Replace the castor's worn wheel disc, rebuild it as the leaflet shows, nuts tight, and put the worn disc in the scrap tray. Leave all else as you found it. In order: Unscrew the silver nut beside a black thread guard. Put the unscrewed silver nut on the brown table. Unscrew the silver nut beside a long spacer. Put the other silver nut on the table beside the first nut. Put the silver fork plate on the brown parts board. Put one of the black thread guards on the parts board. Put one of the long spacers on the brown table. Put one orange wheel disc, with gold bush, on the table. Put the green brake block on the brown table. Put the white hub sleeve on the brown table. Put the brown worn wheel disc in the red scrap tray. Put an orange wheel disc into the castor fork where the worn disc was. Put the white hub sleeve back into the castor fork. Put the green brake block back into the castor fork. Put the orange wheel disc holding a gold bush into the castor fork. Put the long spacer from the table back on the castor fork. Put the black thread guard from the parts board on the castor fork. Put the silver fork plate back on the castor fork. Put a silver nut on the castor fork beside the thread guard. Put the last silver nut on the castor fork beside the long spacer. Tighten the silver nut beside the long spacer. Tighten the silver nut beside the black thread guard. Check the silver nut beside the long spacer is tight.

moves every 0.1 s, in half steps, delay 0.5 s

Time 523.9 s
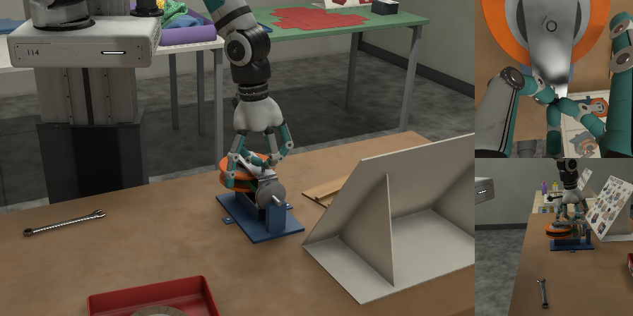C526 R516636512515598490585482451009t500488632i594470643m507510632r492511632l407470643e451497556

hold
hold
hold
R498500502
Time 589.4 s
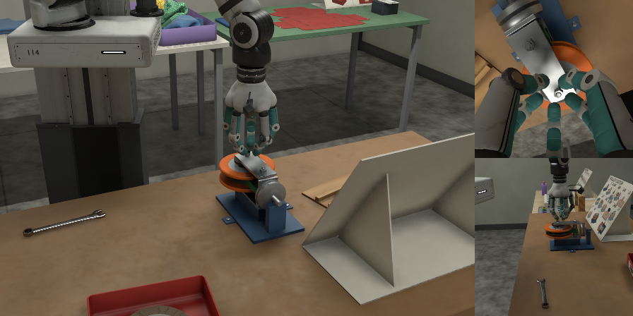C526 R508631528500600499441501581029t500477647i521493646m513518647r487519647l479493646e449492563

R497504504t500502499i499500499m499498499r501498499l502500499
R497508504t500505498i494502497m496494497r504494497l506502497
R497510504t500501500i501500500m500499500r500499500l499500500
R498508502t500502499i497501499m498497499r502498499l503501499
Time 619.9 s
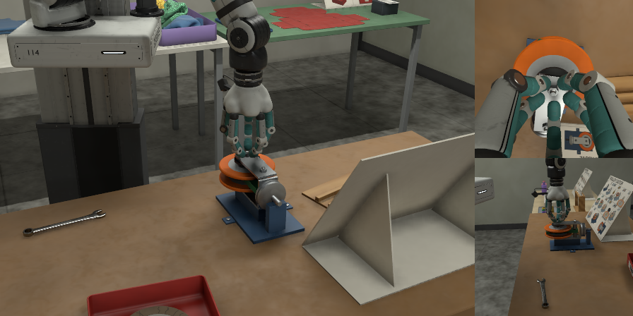C526 R507634530500600500599500483024t500480646i519494647m512516647r489516646l481494647e450493563

R498500502500396500500
R498498502498396500500
R498498502498398500500
R498498502500398500500
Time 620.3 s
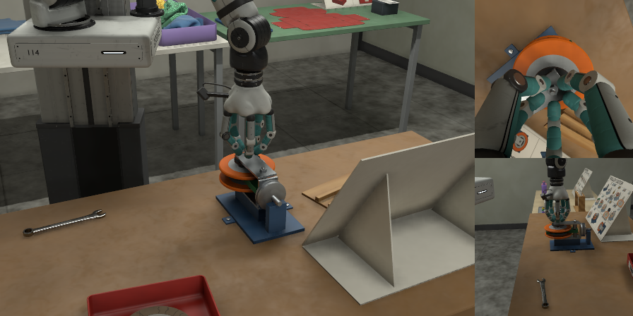C526 R507634530500600500582500558024t500480646i519494647m512516647r489516646l481494647e450493563

R498498502500394500500
R498498502500394500500
R498500502500412500500
R498500502500436500500
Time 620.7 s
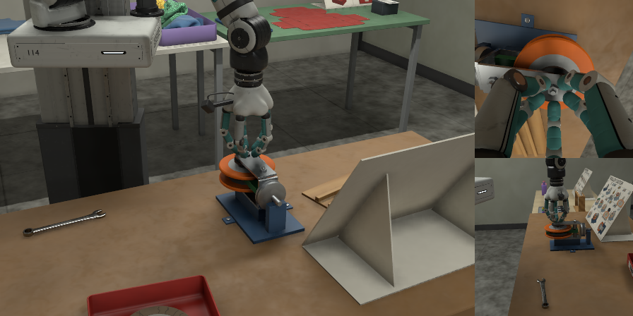C526 R507634530500600499519501598024t500480646i519494647m512516647r489516646l481494647e450493563

R498498502500464500500
R498498502
hold
hold
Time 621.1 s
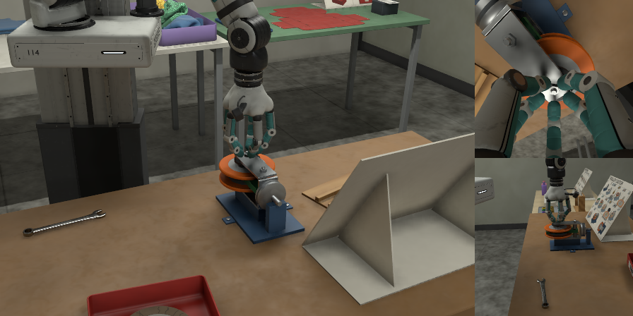C526 R507634530500600500448500585024t500480646i519494647m512516647r489516646l481494647e450493563

R498500498t500501500i499500500m499499500r500499500l502501500
Ri498501499m498498499r501498499l503501499
R498500500t500504498i493502497m495494497r504495497l507502497
Rt500499500i499500500m499500500r500501500l501500500
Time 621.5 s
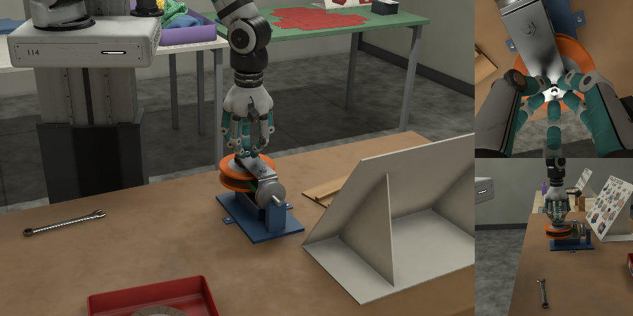C526 R507634530500600500435500576024t500480646i519494647m512516647r489516646l481494647e450493563

Rt500502499i497501498m498497498r502498499l503501498
Rt500505498i494502497m497495497r503495497l506502497
Rt500499501i501499501m501501501r499501501l499500501
Rt500501502i500500503m500500503r500500503l500500503
Rt500501502l500500503
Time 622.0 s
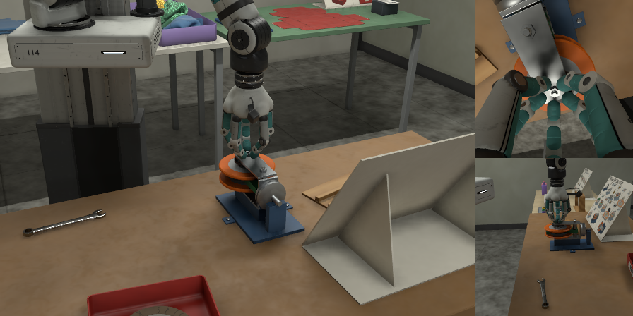C526 R507635530500600500435500576017t500482645i516495645m509513645r491513645l485495645e451493563

Rt500504501i497501501m498497501r502497501l503501501
Rt500505500i495502500m497495500r503495500l506502500
Rt500506500i494502500m499499500r504495500l506502500
R498500500t500506499i499500499m500500499r501499499l501500499
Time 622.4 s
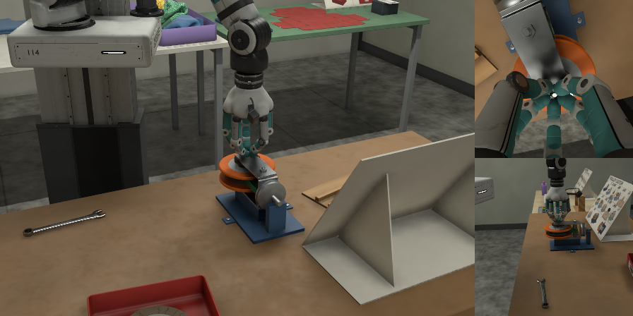C526 R508635530500600500435500576014t500483645i514495645m508512645r491512645l487496645e451493563

R498504500t500503498i495502497m496494497r503495497l506502496
Rt500505496i490503494m492489493r506491493l511503493
R498504502
R498506502i491502495m493492495l510503495
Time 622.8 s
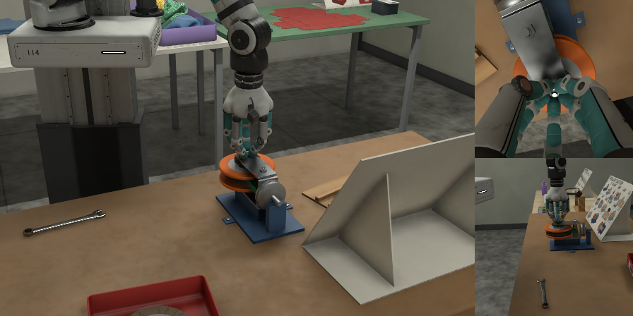C526 R507634530500600500435500576010t500487647i513496648m508511648r492511648l488496648e451493563

Rr505494496
R498508500500502500500
R498508500500520500500
R498508502500542500500
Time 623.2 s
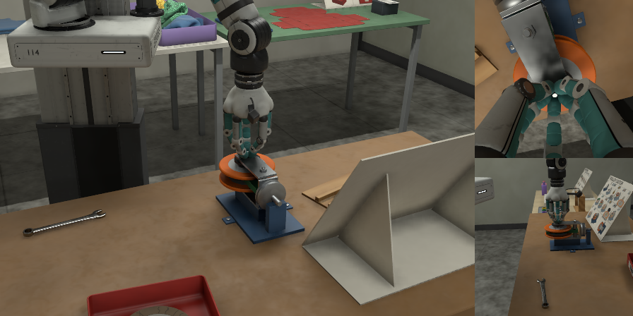C526 R507635530500600500435500576007t500489646i511497647m508510647r493509646l489497647e451493563

R498506502500558500500i493503496r503496498
R498506500500568500500
R498508502500572500500i496503498m493493495r501496499l509502495
R498508502500574500500i495504497m494495496r502494497
R498508502500574500500i494503497m495495496
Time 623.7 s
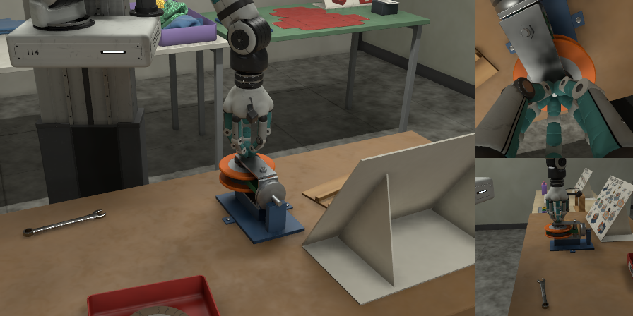C526 R507634530500600500443500582006t500489646i510496646m508510647r495508645l489497647e451494562

R498508502500572500500
R498508502500572500500
R498506502500574500500m495495496
R498506502500574498500
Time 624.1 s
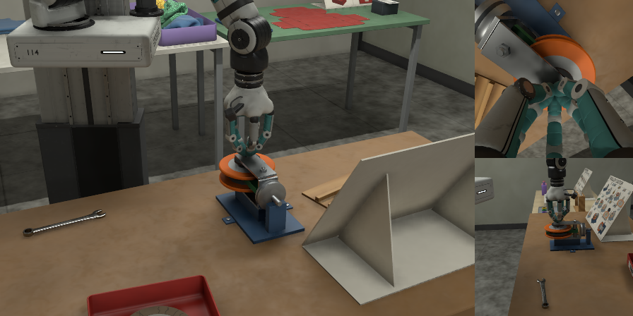C526 R507634530500600500489500599002t500491645i509496646m506507646r495507645l493498646e451493563

R498506502500574498500
R498508502500574500500
R498508502500572500500
R498506502500572500500
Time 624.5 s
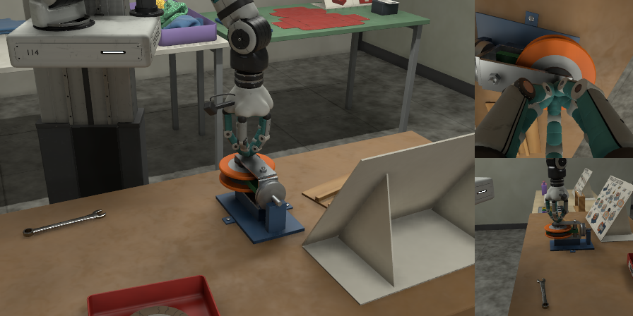C526 R507634529500600500541500591002t500491645i509496646m506507646r495507645l493498646e451493563

R498506502500574500500
R500508502500574500500
R500508502500574500500
R498506502500574498500
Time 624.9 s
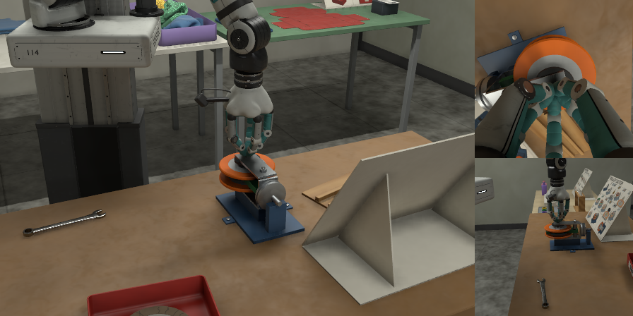C526 R507634529500600500582500557002t500491645i509496646m506507646r495507645l493498646e451493563

R498506502500572498500
R500508502500572500500
R500506502500574500500
R500506502500574498500
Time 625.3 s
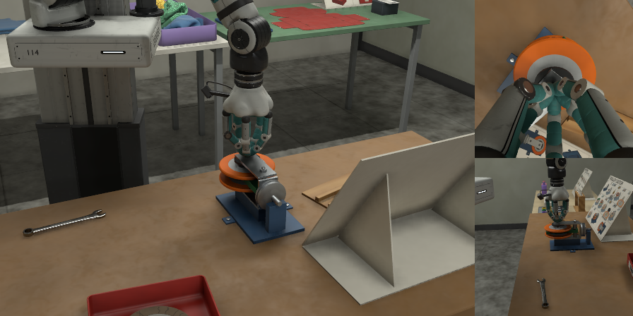C526 R507634529500600500600500507002t500491645i509496646m506507646r495507645l493497646e451493563

R500508502500574498500
R500508502500574500500
R500506502500572500500
R500506502500572498500
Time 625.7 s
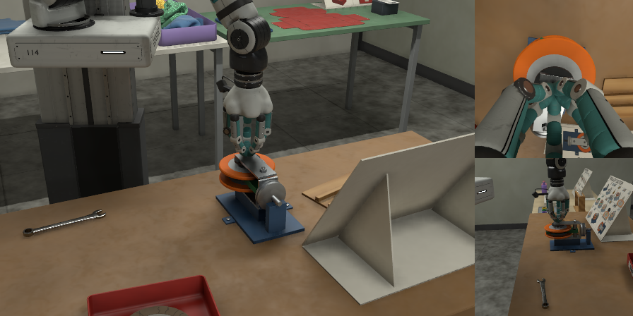C526 R507634530500600499589500455002t500491645i509496646m506507646r495507645l493498646e451493563

R500506502500574498500
R500508502500574498500
R500506502500572500500
R500506500500572500500
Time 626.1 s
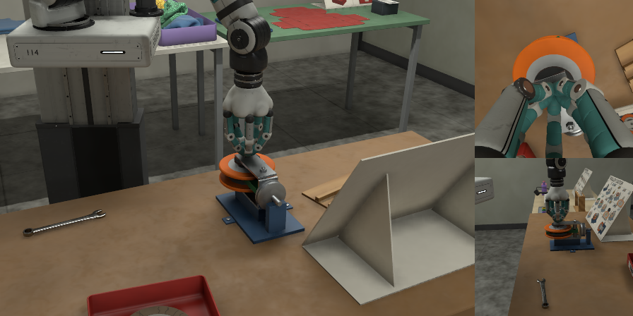C526 R507634530500600499553500415002t500491645i508496646m506507646r495507645l492498646e451493563

R500506500500574498500
R500508500500574498500
R500506500500574498500
R500506502500574500500
